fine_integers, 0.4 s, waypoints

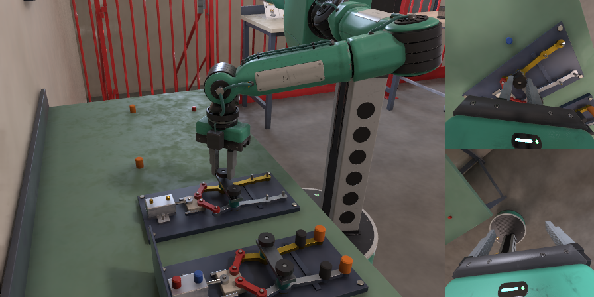R 456 -321 1144, -1 0 -100, -9 -100 0, 110. L 426 615 927, 0 0 -100, -86 51 0, 28. Base. Camera 471 1393 1397, -5 -88 -47, -100 6 0
45604,-32055,114366,-31377,1421,93,11000,42566,61524,92653,15491,-27328,-47,2824,0,0,0

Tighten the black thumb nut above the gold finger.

45581,-32070,114371,-31358,1421,83,11000,42484,61486,92730,1063,-31394,-32,29,-2,-7,1
